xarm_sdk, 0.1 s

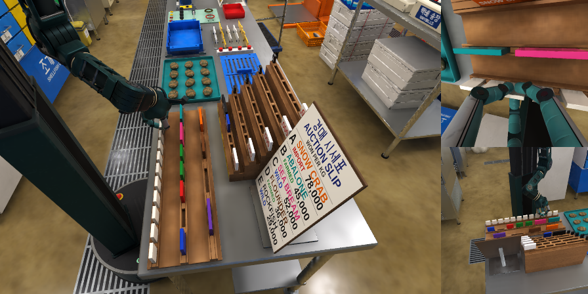R 224 -53 855, 10 23 -97, -79 -57 -22, 8, tips 0 -11 152, 8 4 154, -15 9 153. Base. Camera 115 -682 1411, 31 58 -75, 87 -49 -3
arm.set_servo_cartesian([224.2, -53.4, 855.0, -167.1, 7.2, -52.4])
arm.set_gripper_position(46)
arm.move_thumb(0.0, -10.7, 152.4)
arm.move_index(7.6, 4.4, 153.6)
arm.move_middle(-15.2, 8.8, 153.4)
base.move(0.0, 0.0, 0.0)

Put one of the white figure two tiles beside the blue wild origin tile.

arm.set_servo_cartesian([224.2, -53.4, 855.5, -167.0, 7.2, -52.4])
arm.set_gripper_position(0)
arm.move_thumb(0.0, 5.2, 144.9)
arm.move_index(-9.4, -5.1, 140.9)
arm.move_middle(3.9, -2.8, 141.8)
base.move(0.1, 0.0, 0.0)
